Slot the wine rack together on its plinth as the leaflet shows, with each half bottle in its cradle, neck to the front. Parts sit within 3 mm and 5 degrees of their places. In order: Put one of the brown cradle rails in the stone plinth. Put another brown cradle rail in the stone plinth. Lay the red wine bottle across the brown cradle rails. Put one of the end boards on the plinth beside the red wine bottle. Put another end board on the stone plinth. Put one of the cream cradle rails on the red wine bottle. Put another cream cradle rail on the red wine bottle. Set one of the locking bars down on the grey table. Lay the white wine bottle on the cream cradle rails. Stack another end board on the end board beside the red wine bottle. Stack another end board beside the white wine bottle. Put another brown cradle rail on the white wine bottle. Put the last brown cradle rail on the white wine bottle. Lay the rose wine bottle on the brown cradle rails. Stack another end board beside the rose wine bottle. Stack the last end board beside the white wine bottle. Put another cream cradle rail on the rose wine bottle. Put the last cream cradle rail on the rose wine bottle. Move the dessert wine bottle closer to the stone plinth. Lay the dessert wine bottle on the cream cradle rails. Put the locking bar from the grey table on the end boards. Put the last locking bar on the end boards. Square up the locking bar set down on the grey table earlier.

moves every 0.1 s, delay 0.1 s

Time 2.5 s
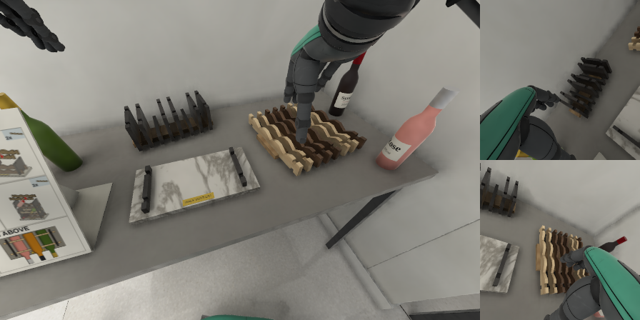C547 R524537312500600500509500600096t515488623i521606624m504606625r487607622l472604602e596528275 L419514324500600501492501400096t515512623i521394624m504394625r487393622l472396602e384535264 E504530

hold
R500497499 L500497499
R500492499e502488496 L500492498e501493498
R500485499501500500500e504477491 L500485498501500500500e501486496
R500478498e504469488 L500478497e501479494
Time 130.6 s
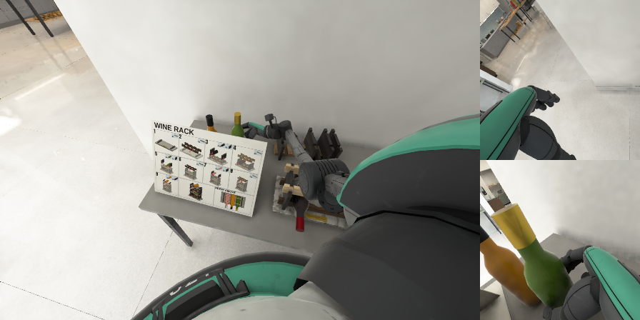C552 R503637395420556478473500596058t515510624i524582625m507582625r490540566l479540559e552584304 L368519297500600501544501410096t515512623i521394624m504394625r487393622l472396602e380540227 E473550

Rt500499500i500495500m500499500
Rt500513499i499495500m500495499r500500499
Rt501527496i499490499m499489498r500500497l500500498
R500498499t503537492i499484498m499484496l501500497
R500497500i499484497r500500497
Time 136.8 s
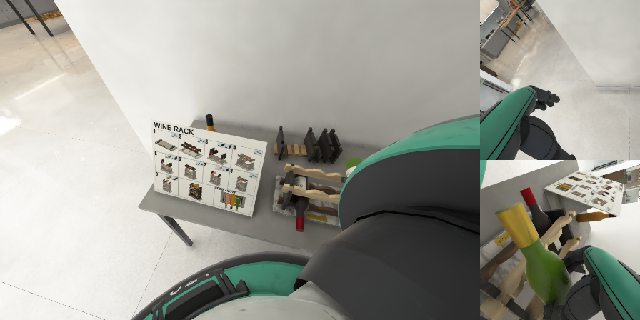C552 R596612317527581553405516525051t516513624i523579626m506579625r490543556l478542551e579580212 L368519297500600501544501410096t515512623i521394624m504394625r487393622l472396602e380539227 E473550

R500507499t499536491i499482496
R500505499
R499503499
hold
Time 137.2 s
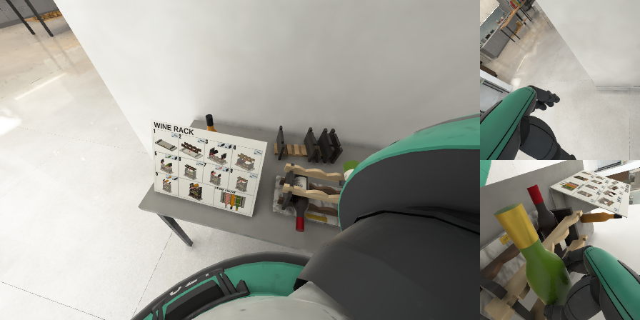C552 R597616317528580553404518524051t515513624i524579625m506579625r490543556l478542551e578580212 L368519297500600501544501410096t515512623i521394624m504394625r487393622l472396602e380539227 E473550

hold
hold
R500500500t500519497i499491499m500491498
Rt501500500i500499500m500499500
Rt500499500i500501500m500501500
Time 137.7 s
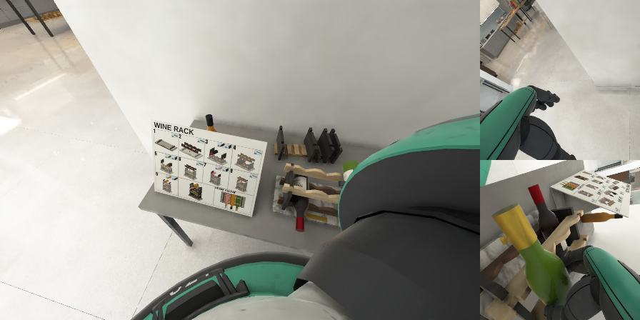C552 R596616317528580553405518524052t515512624i524579625m506579625r490543556l478542551e578580212 L368519297500600501544501410096t515512623i521394624m504394625r487393622l472396602e380539227 E473550

Rt500499500i500502500m500502500
Rt499499500i500502500m500502500
Rt499498500i500502500m500502500
Rt499493500i500507500m500507500r500498503l500499503
Rt500493500i500509500m500509500r500497504
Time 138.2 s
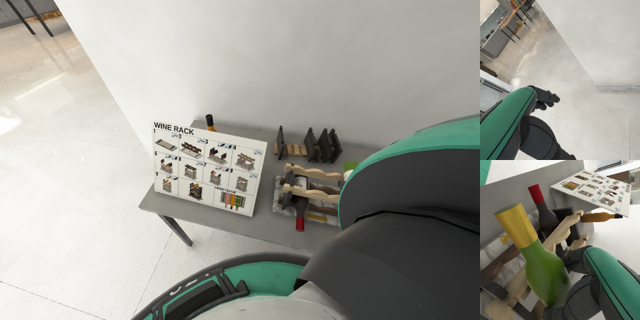C552 R597616317528580553405518524058t515509624i524582625m507582625r490543556l478542551e578580213 L368519297500600501544501410096t515512623i521394624m504394625r487393622l472396602e380540227 E473550

Rt500496500i500506500m500506500r500498506l501498506
Rt501500500m500502500l500499503
R499493500t500501500r500499503l500500503
R497480500t500501500r500500502l500500502
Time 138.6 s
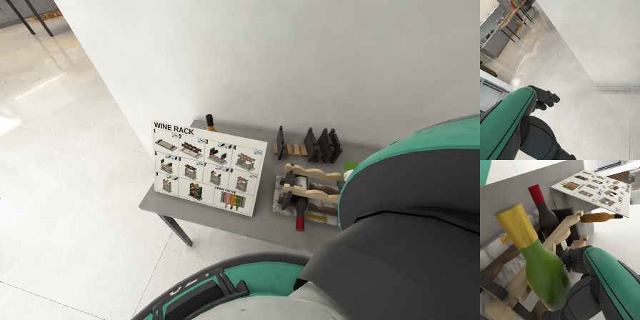C552 R597616317528580553405518524072t515503624i524590626m507590626r490540562l478540556e578580213 L368519297500600501544501410096t515512623i521394624m504394625r487393622l472396602e380539227 E473550

R495471501r500500502
R494468503r500500502l501500501
R491473511499499501500t500506500i500495500m500494500r500500502l501499502
R486484524498498503500t500511500i500489500m500489500
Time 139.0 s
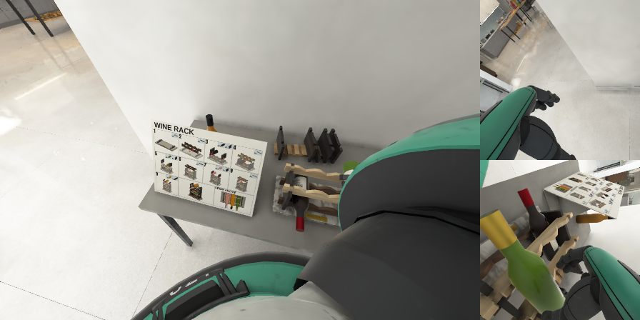C552 R595606318528580553405518524071t515504624i524590626m507590626r490540565l478540558e581579213 L368519297500600501544501410096t515512623i521394624m504394625r487393622l472396602e380540227 E473550

R481496537497498505500t500512500i500488500m500488500
R479504544496497505500t500511500i500488500m500488500
R477508547495497506500t500510500i500488500m500487500
R476510547495497506500t500509500i500488500m500488500
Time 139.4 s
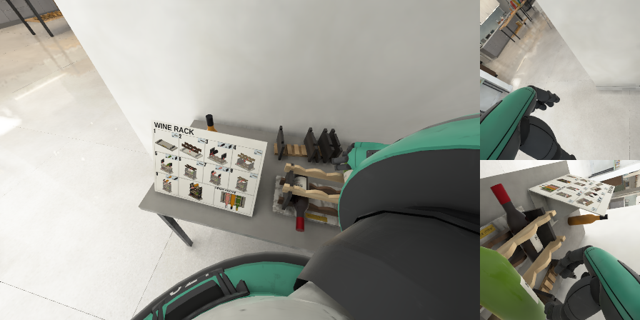C552 R587603331521584551403513520044t515517624i524576626m507576626r490540566l479539560e591581227 L368519297500600501544501410096t515512623i521394624m504394625r487393622l472396602e380540227 E473550

R476510546496497506500t500510500i499494500m500494500
R477511546496496506500t500501499m500498499
R477513546496496507500t501512497i499492498m499492497r500501498l500501498
R477515547496497507500t500503500i500498500m500499500r500501500l500500499
